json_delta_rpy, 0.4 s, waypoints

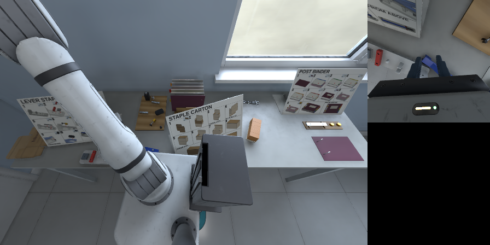R 330 -249 116, 1 0 -100, -81 -59 -1, 34. Base. Head -85 58. Camera -71 81 793, 5 -53 -85, -100 -9 0

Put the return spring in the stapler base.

{"arm": {"position": {"x": -48.9, "y": -107.6, "z": -0.2}, "rotation": {"roll": 0.1, "pitch": 0.1, "yaw": 18.7}, "grip": 0.33}}
